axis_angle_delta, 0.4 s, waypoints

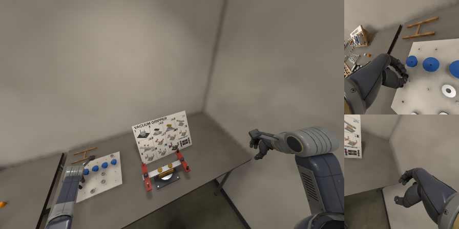R 393 -390 369, 0 0 -100, 92 -39 0, 44, tips 15 18 124, 24 76 125, 6 76 125, -10 40 66, -22 39 59. L 473 542 38, 0 0 -100, -42 -91 0, 11, tips 15 -33 125, 24 -59 126, 7 -60 125, -10 -41 66, -22 -39 60. Base. Camera 119 -6 805, 79 -5 -61, -7 -100 0

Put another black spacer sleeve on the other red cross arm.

right position: 0.0 0.0 0.0; rotation: 0.05 -0.93 0.38 0.2; gripper: 4.4; thumb: 0.0 0.0 0.0; index: 0.0 0.0 0.0; middle: 0.0 0.1 0.0; ring: 0.0 0.0 0.0; little: 0.0 0.0 0.0
left position: 0.0 0.0 0.0; rotation: -0.16 0.51 -0.84 0.7; gripper: 0.0; thumb: 0.1 -1.1 -0.4; index: -0.1 0.5 -0.2; middle: -0.1 0.5 -0.2; ring: 0.0 0.0 -0.3; little: 0.1 0.0 -0.3
base: 0.0 0.0 0.0
